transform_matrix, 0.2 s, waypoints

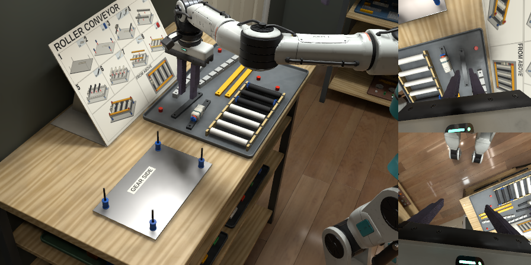R 439 33 1103, 0 0 -100, 0 100 0, 128. L 503 508 875, 0 0 -100, 89 45 0, 28. Base. Camera -530 1118 1732, 65 -41 -64, -51 -86 4
right matrix: -1.000 0.000 0.000 0.439 0.000 1.000 0.000 0.033 0.000 0.000 -1.000 1.103; gripper: 0.128
left matrix: -0.450 0.893 0.001 0.503 0.893 0.450 -0.004 0.508 -0.004 0.000 -1.000 0.875; gripper: 0.028
base: 0.000 0.000 0.000

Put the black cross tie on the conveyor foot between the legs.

left matrix: -0.449 0.893 0.001 0.502 0.893 0.449 -0.004 0.509 -0.004 -0.001 -1.000 0.859
